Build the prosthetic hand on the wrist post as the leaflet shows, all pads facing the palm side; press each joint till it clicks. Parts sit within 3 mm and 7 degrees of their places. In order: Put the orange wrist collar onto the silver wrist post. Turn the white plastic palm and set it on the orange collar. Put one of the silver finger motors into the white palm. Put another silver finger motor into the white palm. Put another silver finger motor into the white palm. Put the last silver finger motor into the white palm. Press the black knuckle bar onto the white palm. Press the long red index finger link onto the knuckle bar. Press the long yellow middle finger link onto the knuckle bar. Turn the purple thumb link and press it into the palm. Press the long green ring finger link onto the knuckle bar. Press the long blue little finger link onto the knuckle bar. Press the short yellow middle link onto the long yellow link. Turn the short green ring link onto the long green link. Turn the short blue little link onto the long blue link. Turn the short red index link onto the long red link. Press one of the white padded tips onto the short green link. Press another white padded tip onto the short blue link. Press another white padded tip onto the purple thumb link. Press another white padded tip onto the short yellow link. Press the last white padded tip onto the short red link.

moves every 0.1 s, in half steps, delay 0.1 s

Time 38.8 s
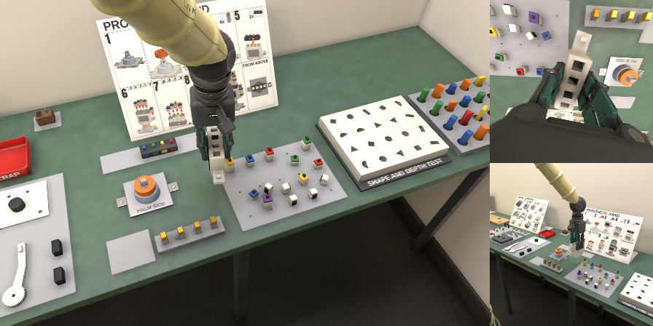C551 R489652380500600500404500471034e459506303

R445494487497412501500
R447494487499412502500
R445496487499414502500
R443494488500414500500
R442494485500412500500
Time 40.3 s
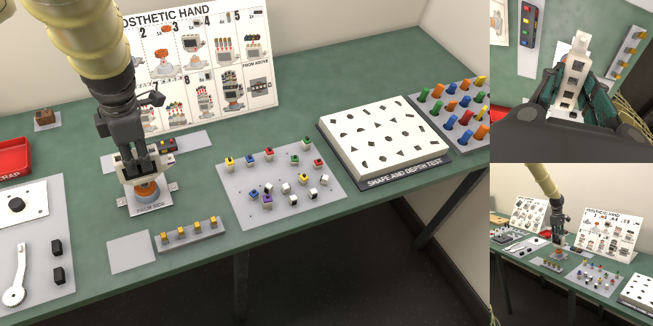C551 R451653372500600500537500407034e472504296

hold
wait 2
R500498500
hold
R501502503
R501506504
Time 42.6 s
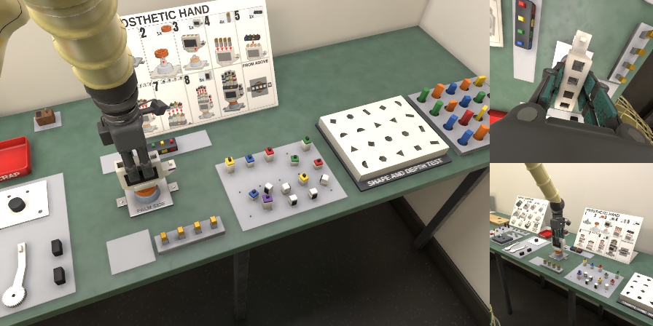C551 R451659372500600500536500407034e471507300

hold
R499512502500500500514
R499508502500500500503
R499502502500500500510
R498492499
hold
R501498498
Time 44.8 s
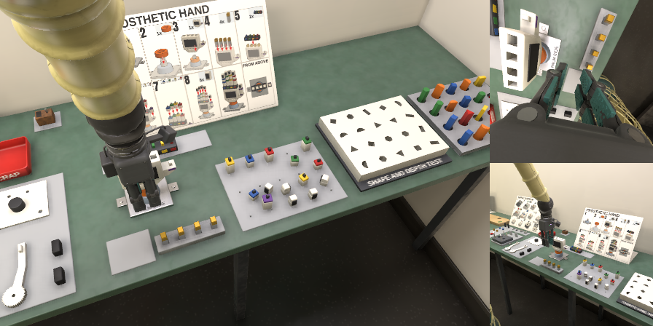C551 R460658347500600500536501407026e477498286

R512550462
R506538479
R503524491
R501514496
R499506497
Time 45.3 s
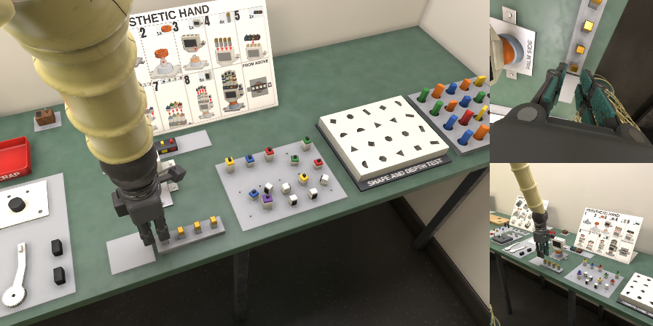C551 R462669340500600500536500407026e475501291

R498502499
R497500501
hold
hold
hold
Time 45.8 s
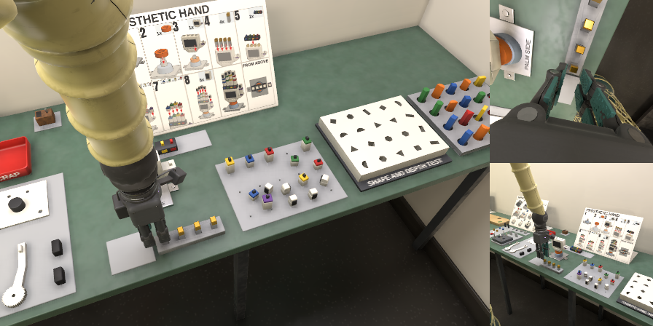C551 R462670339500600500536500407026e475502292

R498506499
R498516499
R497522501
R500522500
R501516498
R500510500
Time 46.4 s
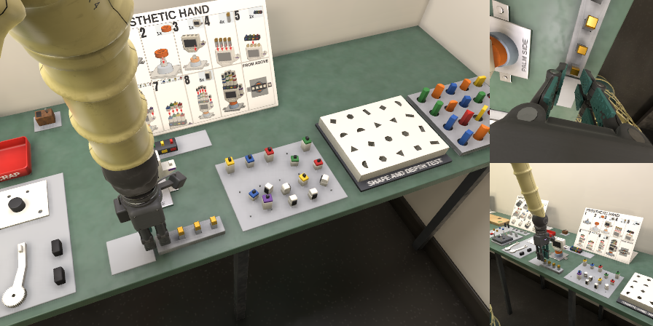C551 R462674339500600500536500407026e473505296

hold
hold
R498500499500500500481
hold
hold
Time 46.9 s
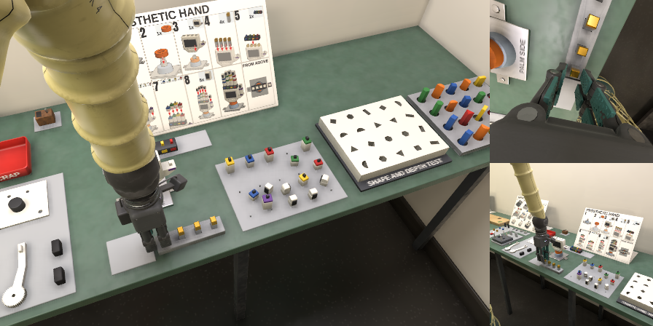C551 R462675339500600500536500407023e473505297

hold
hold
hold
R501486498
R500470500
R499442502e506466455
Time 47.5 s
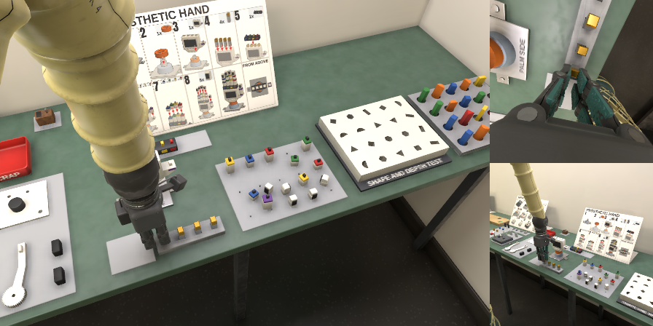C551 R462673339500600500536500407013e474503294

R497420509e510456438
R494408521e519458430
R491406535e521468437
R489414553
R487428570
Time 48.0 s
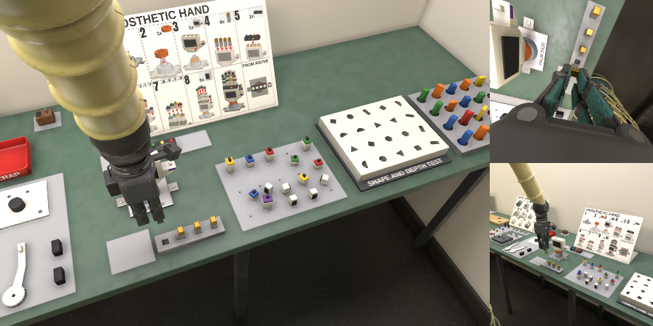C551 R461651345500600501536501407013e478494279

R485444584
R482458591
R481474587
R483486577
R488500557
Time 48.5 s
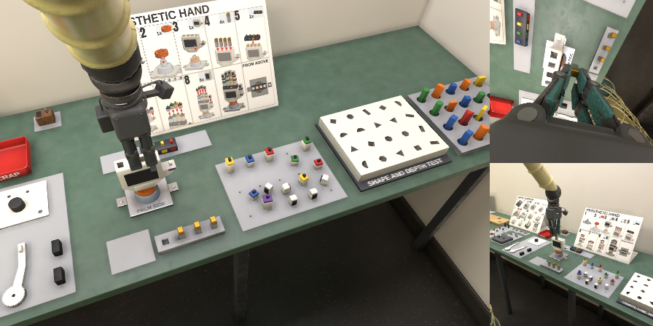C551 R457639367500600499536500407013e477498285

R493510536
R494512517
R495510507
hold
hold
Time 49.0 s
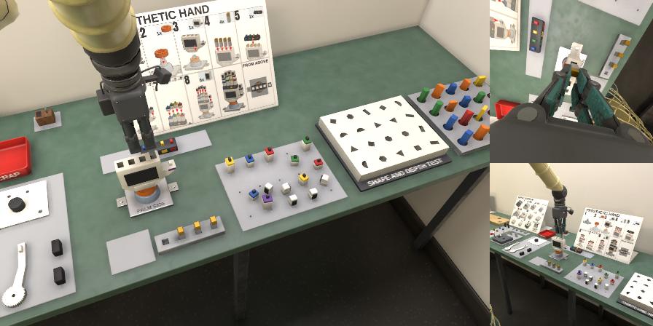C551 R455641374500600500536500407013e476500290

hold
hold
R500500500
R503500499
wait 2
R500504500
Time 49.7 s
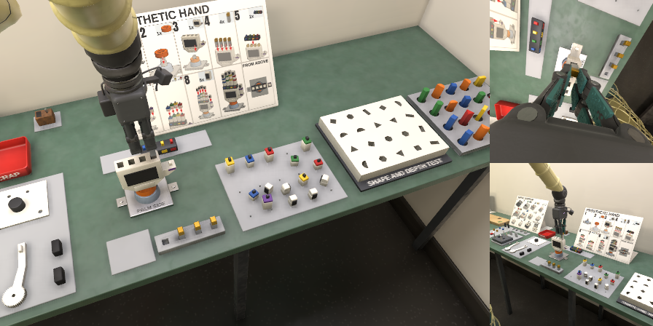C551 R456642374500600500536500407013e476500289

R500508500
R500508500
R500508500
R498508499
R498510499
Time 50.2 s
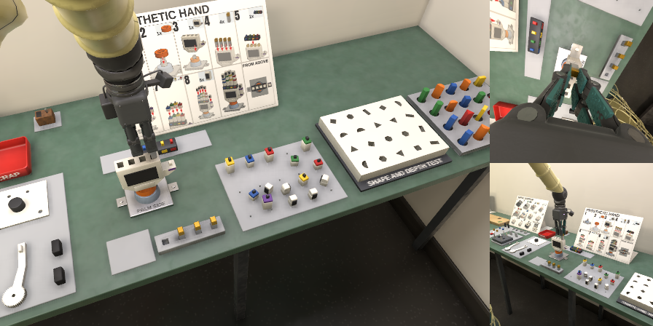C551 R456644374500600500536500407013e476501291

hold
hold
hold
R500506500
R500514500
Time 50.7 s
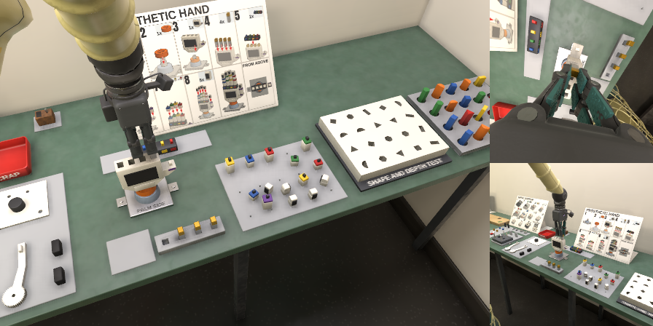C551 R455645374499600500536500407013e476502292

R500522500
R500522500
R500518500
R500512500
R500506500
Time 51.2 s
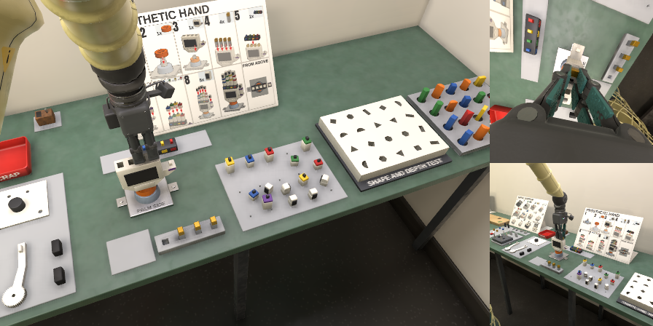C551 R455650374500600500536500407013e476504294

hold
hold
R500500500500500500514
R500500500500500500513
hold
hold
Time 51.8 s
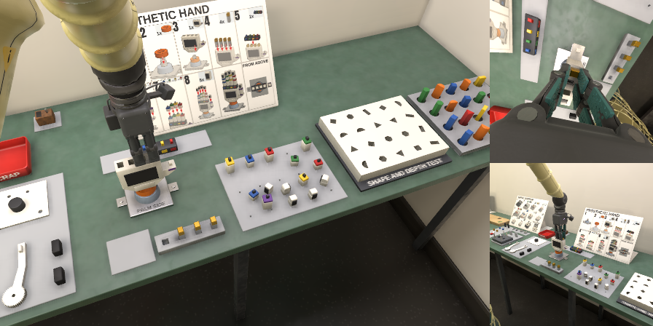C551 R456650374500600500536500407026e476504295

R498496499
R499486497
R500476494
R508466479
R519466460
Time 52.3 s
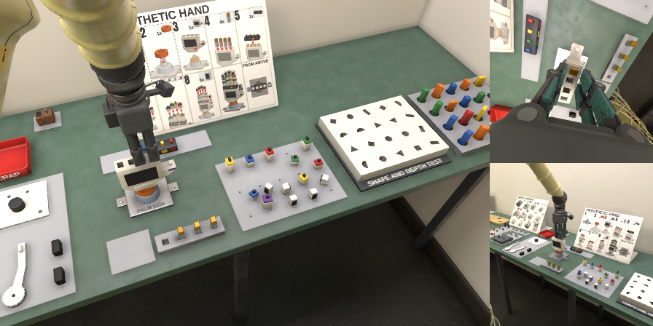C551 R456647373500600500536500407026e477502291

R529480438
R537502422
R540524414
R539540416
R535556428
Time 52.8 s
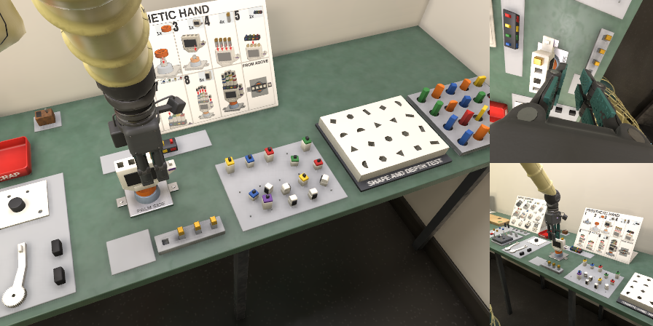C551 R465647355499600501536501407026e483496279

R530570441
R519574460
R511568476
R504552489
R500538494
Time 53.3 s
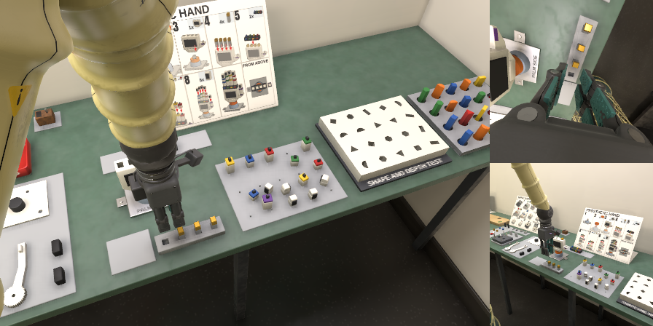C551 R470665343499600500536500407026e483502287

R499524497
R500512500
R497504501
hold
hold
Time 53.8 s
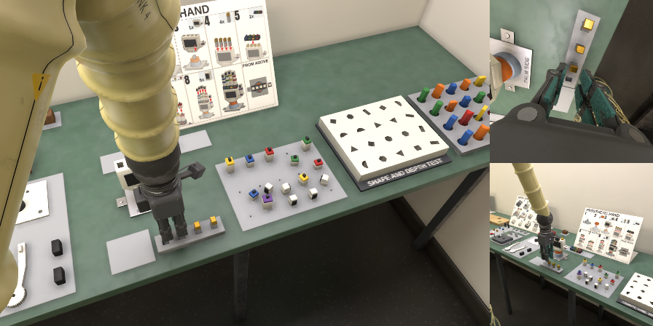C551 R470670343499600500536500407026e482504290

hold
R500508500
R498516499
R498522499
R501522498
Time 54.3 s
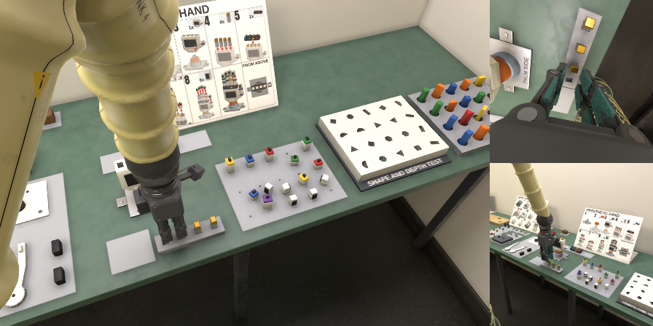C551 R470672343500600500536500407026e482505293

R501518498
R500510500
hold
hold
R498500499500500500481
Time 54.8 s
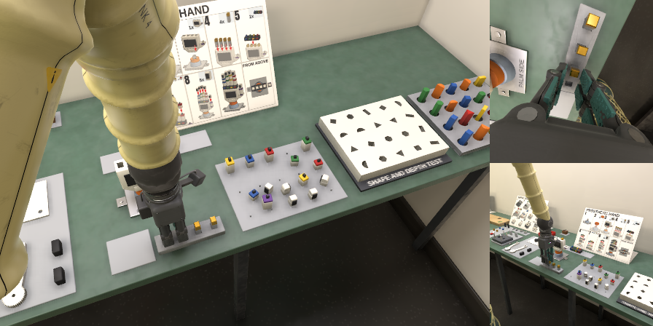C551 R470675343500600500536500407026e481507295

hold
hold
R500498500
hold
hold
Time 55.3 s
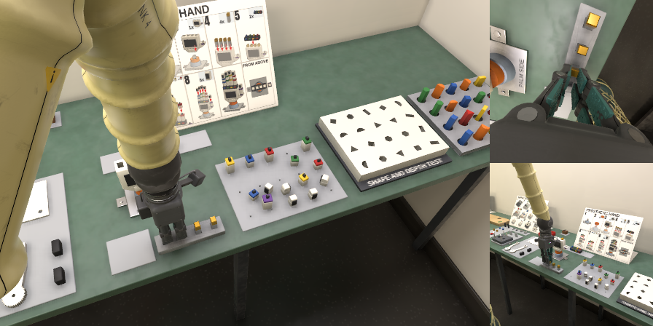C551 R470675343500600500536500407013e481507295

hold
R500484500
R500466500e494476475
R499436497e501460451
R496410501e511450429
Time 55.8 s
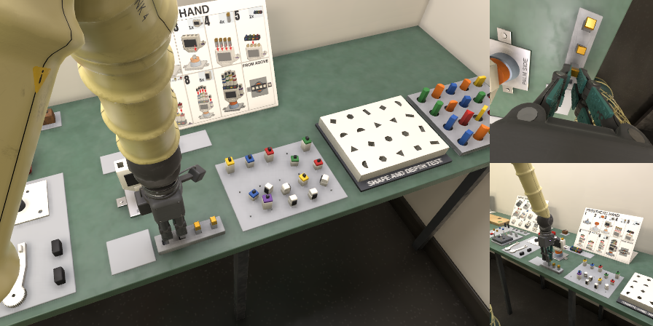C551 R470668343499600500536500407013e481502289

R488396515e513452424
R479398529e504462437
R464414551e493476468
R454428568e482490496
R445442580e475502516
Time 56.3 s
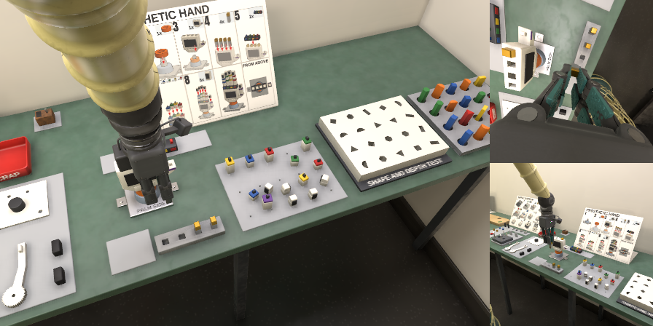C551 R463643352500600500537500407013e480493277

R442452583500500500500e473508528
R446472578
R453490566
R469512544
R480526525
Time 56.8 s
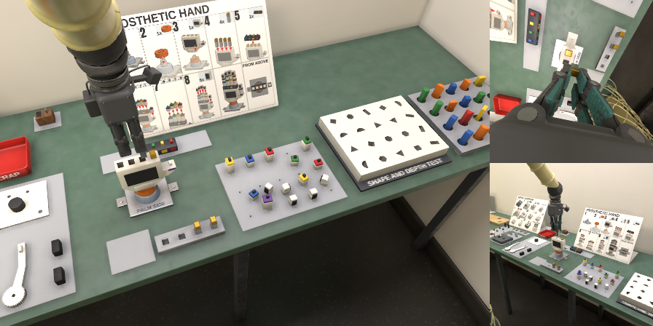C551 R451638371500600499536499407013e473497286

R492524510
R497516501
R498506499
hold
R500500500
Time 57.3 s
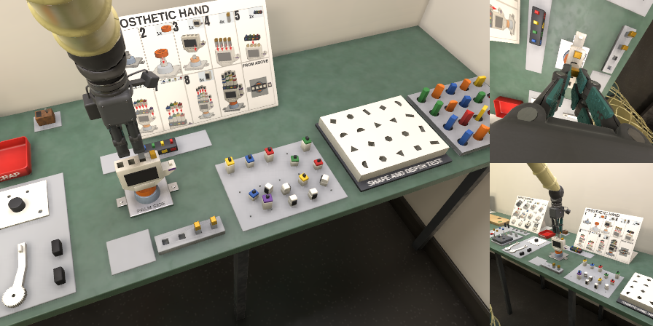C551 R450642372500600500536500407013e472499290

hold
R501500498
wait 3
R500502500
R500506500
R500508500
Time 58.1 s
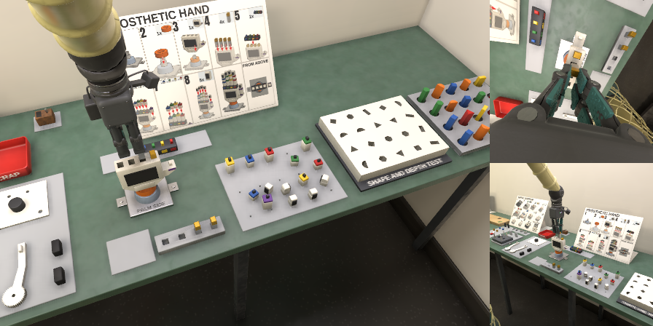C551 R450642372500600500536500407013e472499290

R500510500
R498510499
R498510499
hold
hold
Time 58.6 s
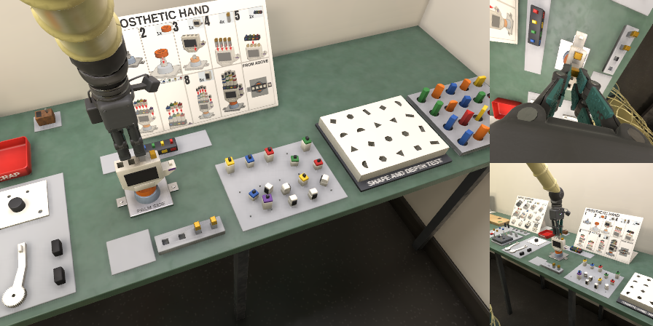C551 R450645372500600500536500407013e472500291

hold
R500506500
R500514500
R500522500
R500522500
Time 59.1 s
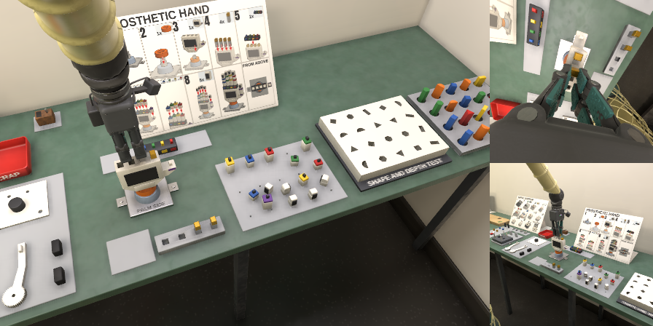C551 R450647372500600500536500407013e472502293

R500518500
R500512500
R500506500
hold
hold
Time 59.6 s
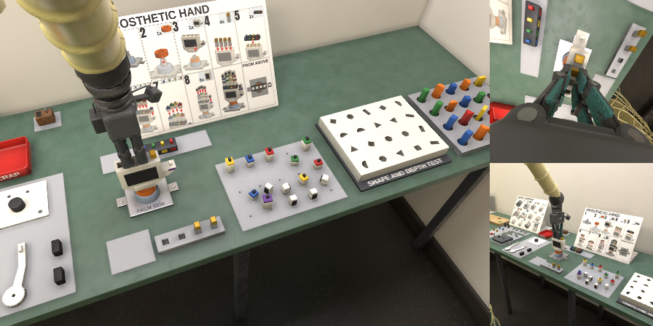C551 R450650372500600500536500407013e472503295

R500500500500500500514
R500500500500500500513
hold
hold
R498496499
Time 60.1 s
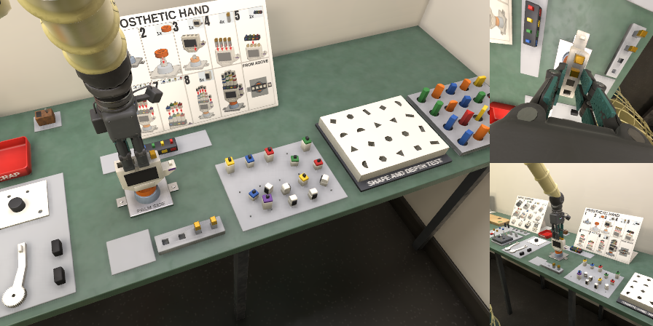C551 R450651372500600500536500407027e472503295

R499486497
R505474493
R519466482
R536466466
R557482448
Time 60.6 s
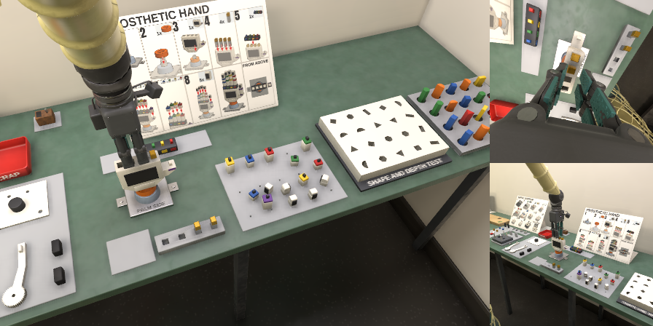C551 R453645370500600500536500407026e475499288

R570502436
R573522433
R571536434
R564552442
R556566450
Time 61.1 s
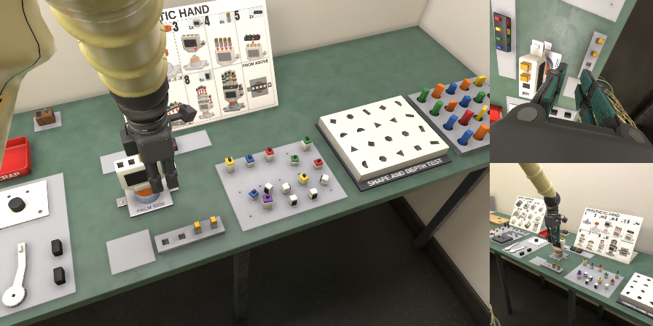C551 R471649353499600500537501407026e487498279

R541574464
R523572477
R510556491
R504540495501502498500
R501524498
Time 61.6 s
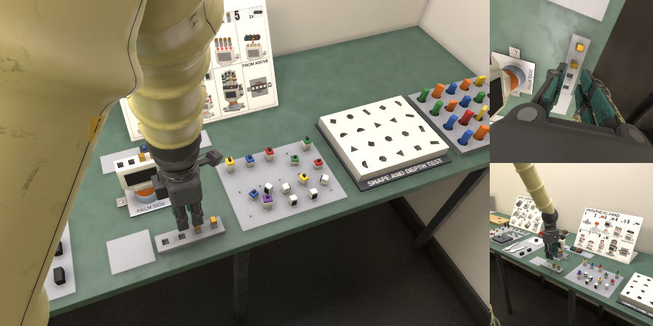C551 R479667346499600500536500407026e489505287

R498514499
R498506499
R498500499
R497498501
hold
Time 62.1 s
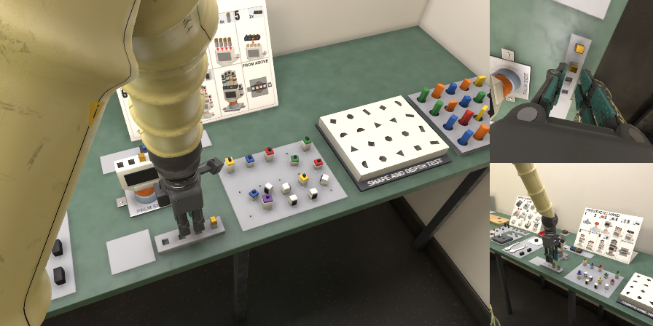C551 R479670346500600500536500407026e488506289

hold
hold
R501508498
R500516500
R498522499
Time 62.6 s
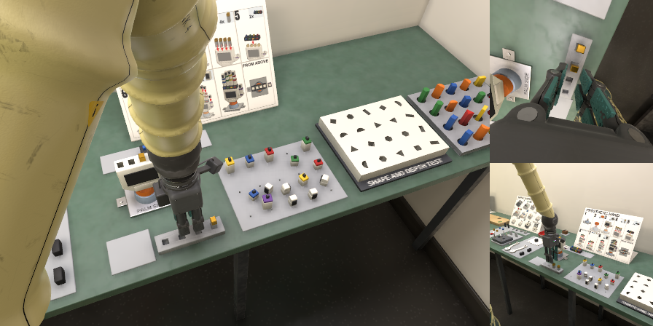C551 R479671346500600500536500407026e488507291

R500522500
R501516498
R500508500
R498504499
hold
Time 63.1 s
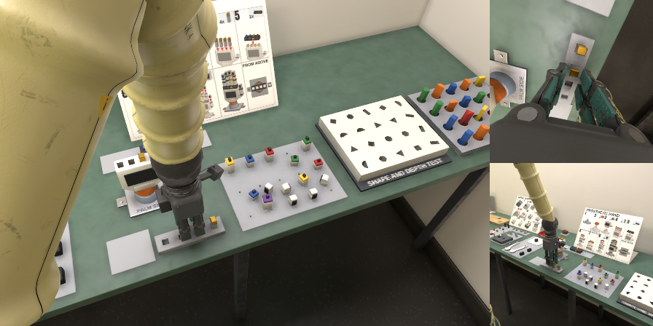C551 R479675346500600500536500407026e488509294

hold
R500498500500498500481
hold
hold
R498500499
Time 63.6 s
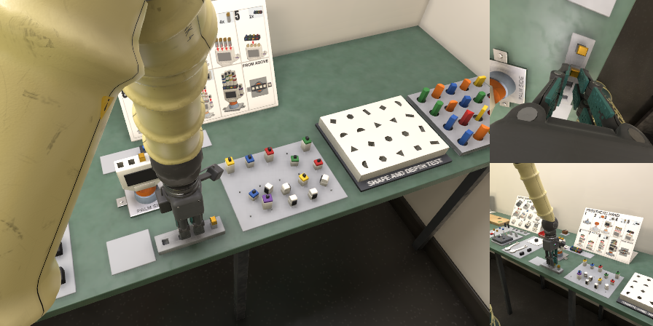C551 R479675346500600500537500407013e488509293

hold
hold
R500500500
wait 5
R500502500
hold
hold
R500488500
